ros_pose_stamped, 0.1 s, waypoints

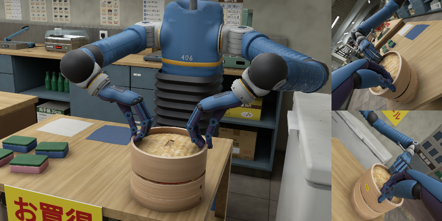R 952 82 899, -3 26 -97, -12 96 26, 5, tips 14 34 144, 22 54 141, 6 54 140, -10 52 138. L 928 273 900, 2 -14 -99, -12 98 -14, 4, tips 15 -35 144, 22 -53 141, 6 -55 141, -11 -56 137. Camera 1719 409 1229, -91 -29 -30, -31 95 3
right_pose: {position: {x: 0.9519, y: 0.0825, z: 0.8986}, orientation: {x: 0.060, y: -0.990, z: -0.129, w: 0.007}}
right_gripper: {position: 0.0046}
right_thumb: {thumb_x: 0.0143, thumb_y: 0.0341, thumb_z: 0.1441}
right_index: {index_x: 0.0220, index_y: 0.0536, index_z: 0.1411}
right_middle: {middle_x: 0.0061, middle_y: 0.0538, middle_z: 0.1404}
right_ring: {ring_x: -0.0105, ring_y: 0.0522, ring_z: 0.1377}
left_pose: {position: {x: 0.9277, y: 0.2733, z: 0.9004}, orientation: {x: -0.063, y: 0.996, z: -0.069, w: 0.006}}
left_gripper: {position: 0.0043}
left_thumb: {thumb_x: 0.0152, thumb_y: -0.0349, thumb_z: 0.1441}
left_index: {index_x: 0.0223, index_y: -0.0531, index_z: 0.1406}
left_middle: {middle_x: 0.0061, middle_y: -0.0554, middle_z: 0.1411}
left_ring: {ring_x: -0.0107, ring_y: -0.0558, ring_z: 0.1375}

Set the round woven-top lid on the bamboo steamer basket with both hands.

right_pose: {position: {x: 0.9516, y: 0.0828, z: 0.8946}, orientation: {x: 0.058, y: -0.990, z: -0.131, w: 0.007}}
right_gripper: {position: 0.0000}
right_thumb: {thumb_x: 0.0164, thumb_y: 0.0492, thumb_z: 0.1420}
right_index: {index_x: 0.0212, index_y: 0.0473, index_z: 0.1390}
right_middle: {middle_x: 0.0061, middle_y: 0.0532, middle_z: 0.1405}
right_ring: {ring_x: -0.0104, ring_y: 0.0503, ring_z: 0.1368}
left_pose: {position: {x: 0.9273, y: 0.2715, z: 0.8968}, orientation: {x: -0.070, y: 0.995, z: -0.069, w: 0.007}}
left_gripper: {position: 0.0000}
left_thumb: {thumb_x: 0.0159, thumb_y: -0.0496, thumb_z: 0.1422}
left_index: {index_x: 0.0212, index_y: -0.0483, index_z: 0.1385}
left_middle: {middle_x: 0.0060, middle_y: -0.0536, middle_z: 0.1402}
left_ring: {ring_x: -0.0106, ring_y: -0.0555, ring_z: 0.1372}
